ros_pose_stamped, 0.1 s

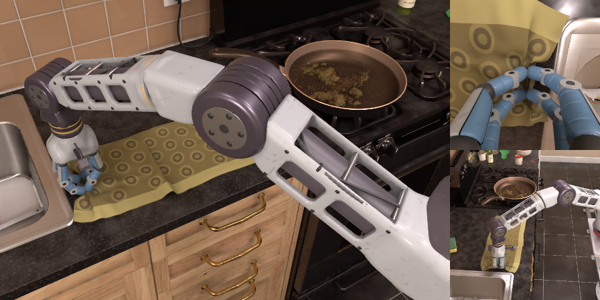R 922 384 28, 0 0 -100, -4 100 0, 0, tips 18 -3 147, 18 10 146, -18 9 146, -18 -5 146. Base. Camera 196 469 772, 62 -37 -69, -50 -87 2
pose: {position: {x: 0.9219, y: 0.3839, z: 0.0276}, orientation: {x: -0.018, y: 1.000, z: -0.002, w: 0.002}}
gripper: {position: 0.0000}
thumb: {thumb_x: 0.0180, thumb_y: -0.0034, thumb_z: 0.1467}
index: {index_x: 0.0184, index_y: 0.0105, index_z: 0.1463}
middle: {middle_x: -0.0184, middle_y: 0.0086, middle_z: 0.1459}
ring: {ring_x: -0.0184, ring_y: -0.0054, ring_z: 0.1461}
base: {forward: 0.0000, left: 0.0000, turn_left: 0.000}

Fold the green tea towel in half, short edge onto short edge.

pose: {position: {x: 0.9217, y: 0.3720, z: 0.0489}, orientation: {x: -0.018, y: 1.000, z: -0.002, w: 0.002}}
thumb: {thumb_x: 0.0182, thumb_y: 0.0290, thumb_z: 0.1232}
index: {index_x: 0.0184, index_y: -0.0343, index_z: 0.1135}
middle: {middle_x: -0.0184, middle_y: -0.0342, middle_z: 0.1134}
ring: {ring_x: -0.0184, ring_y: 0.0376, ring_z: 0.1112}
base: {forward: 0.0000, left: -0.0002, turn_left: 0.000}
